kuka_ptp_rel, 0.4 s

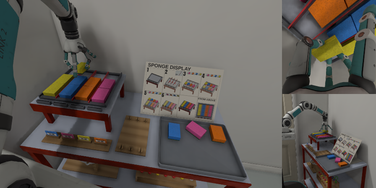R joints -30 49 66 0 65 -69, 650 336 240, 1 0 -100, -15 99 0, 48, tips 0 -34 147, 109 -35 133, 18 26 146, -18 25 146, -111 -36 131. Torso joints 759. Base. Camera 99 -156 596, 76 20 -62, 29 -96 5

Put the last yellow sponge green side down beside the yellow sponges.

PTP_REL {A1 -3.32, A2 7.07, A3 -12.75, A4 -0.20, A5 5.99, A6 2.93}
GRIP(46.6)
